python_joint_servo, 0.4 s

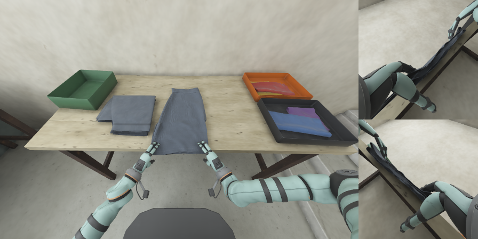R joints 44 57 -93 121 92 77 -84, 414 -111 778, 69 34 -64, 58 28 77, 80, tips 12 -7 104, 18 85 105, 4 86 106. L joints -10 23 -25 120 -31 -6 46, 408 114 778, 69 -33 -64, -57 28 -77, 80, tips 13 7 104, 18 -86 105, 3 -86 105. Torso joints 199. Base. Head 0 40. Camera 168 0 1317, 64 0 -77, 0 -100 0
right.servo_j([0.768, 0.997, -1.621, 2.104, 1.598, 1.339, -1.467])
right.gripper.move(0.080)
right.move_thumb(0.012, -0.007, 0.104)
right.move_index(0.018, 0.085, 0.105)
right.move_middle(0.004, 0.086, 0.106)
left.servo_j([-0.172, 0.408, -0.441, 2.087, -0.548, -0.104, 0.803])
left.gripper.move(0.080)
left.move_thumb(0.013, 0.007, 0.104)
left.move_index(0.018, -0.086, 0.105)
left.move_middle(0.003, -0.086, 0.105)
torso.move(0.199)
base.move(0.000, 0.000, 0.000)
head.move(0.000, 0.698)

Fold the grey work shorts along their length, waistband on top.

right.servo_j([0.739, 1.001, -1.624, 2.128, 1.573, 1.355, -1.492])
right.gripper.move(0.077)
right.move_index(0.018, 0.083, 0.106)
right.move_middle(0.004, 0.084, 0.105)
left.servo_j([-0.180, 0.406, -0.441, 2.089, -0.552, -0.100, 0.800])
left.gripper.move(0.078)
left.move_index(0.019, -0.084, 0.106)
left.move_middle(0.003, -0.084, 0.105)
